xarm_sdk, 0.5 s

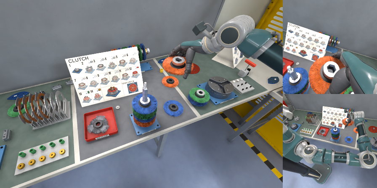R 570 -183 354, -7 36 -93, 98 20 0, 96, tips 14 -20 118, 22 115 119, 4 111 122, -13 108 121, -28 104 102. Base. Head -3 49. Camera 132 -10 691, 66 -4 -75, -6 -100 0
arm.set_servo_cartesian([570.1, -183.4, 353.8, -180.0, -21.8, 101.4])
arm.set_gripper_position(850)
arm.move_thumb(14.4, -20.1, 118.4)
arm.move_index(21.8, 115.4, 119.3)
arm.move_middle(3.8, 110.9, 121.8)
arm.move_ring(-12.9, 108.0, 120.9)
arm.move_little(-28.1, 104.5, 102.2)
base.move(0.0, 0.0, 0.0)
head.move(-3.4, 48.6)

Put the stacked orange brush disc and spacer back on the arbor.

arm.set_servo_cartesian([521.9, -52.8, 338.6, -179.9, -22.7, 103.5])
arm.move_thumb(13.4, -13.9, 119.6)
arm.move_index(20.5, 100.1, 124.1)
arm.move_middle(4.0, 107.5, 122.5)
arm.move_ring(-12.7, 105.8, 121.6)
arm.move_little(-28.2, 104.5, 102.4)
